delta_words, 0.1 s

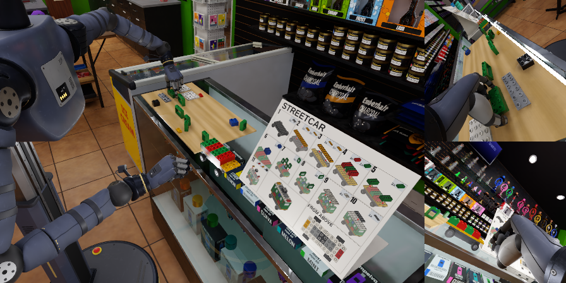R -73 601 698, 78 50 39, 45 -87 23, 0, tips 21 44 80, 17 48 125, 6 43 74, -10 40 66, -22 39 60. L -202 651 1355, 0 100 0, -54 0 84, 49, tips 15 -3 125, 15 -90 125, 6 -43 74, -10 -40 66, -22 -39 59. Base. Camera 674, 0 58 82, 100 0 0

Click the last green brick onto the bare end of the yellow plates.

R right 0t500501500i500500500m500500500r500500500l500500500 L down 1 tipaway 0 close 1t500499500i500502500m500500500r500500499l500500499 B500500500
